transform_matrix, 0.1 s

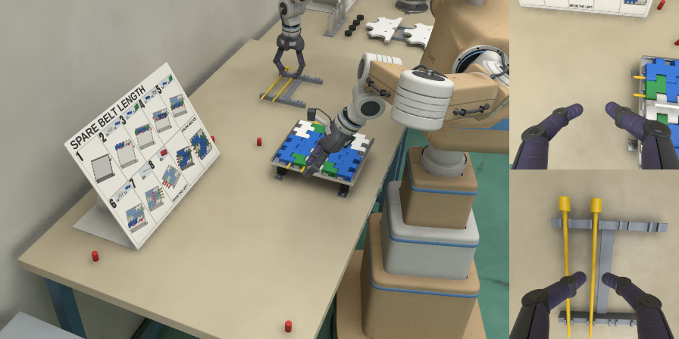R 478 -339 911, 0 1 -100, -96 29 0, 19, tips 0 -18 146, 0 17 147. L 387 289 1004, 49 -7 -87, -13 -99 0, 28, tips 0 22 146, 0 -22 146. Base. Camera 384 1375 1830, 10 -78 -61, -99 -12 0
right matrix: -0.294 -0.956 -0.001 0.478 -0.956 0.294 0.006 -0.339 -0.006 0.003 -1.000 0.911; gripper: 0.019; thumb: 0.000 -0.018 0.146; index: 0.000 0.017 0.147
left matrix: 0.860 -0.135 0.493 0.387 -0.117 -0.991 -0.067 0.289 0.497 0.000 -0.867 1.004; gripper: 0.028; thumb: 0.000 0.022 0.146; index: 0.000 -0.022 0.146
base: 0.000 0.000 0.000

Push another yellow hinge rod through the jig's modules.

right matrix: -0.294 -0.956 -0.002 0.478 -0.956 0.294 0.006 -0.339 -0.006 0.003 -1.000 0.910
left matrix: 0.859 -0.134 0.493 0.387 -0.116 -0.991 -0.068 0.289 0.498 0.001 -0.867 1.004; thumb: 0.000 0.023 0.146
